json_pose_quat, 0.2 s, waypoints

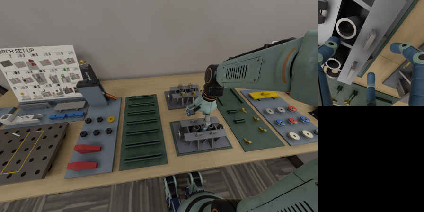R 339 -49 74, 0 -1 -100, 100 -1 0, 94, tips 0 -70 147, 42 24 146, -41 24 147. Base. Camera 60 199 536, 64 -9 -77, -14 -99 0
{"arm": {"position": [0.339, -0.049, 0.074], "rotation": [0.001, 0.712, 0.703, -0.004], "gripper": 0.094, "thumb": [0.000, -0.070, 0.147], "index": [0.042, 0.024, 0.146], "middle": [-0.041, 0.024, 0.147]}, "base": [0.000, 0.000, 0.000]}

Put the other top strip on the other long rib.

{"arm": {"position": [0.337, -0.049, 0.076], "rotation": [0.002, 0.712, 0.703, -0.003], "gripper": 0.097, "thumb": [0.000, -0.074, 0.147]}}
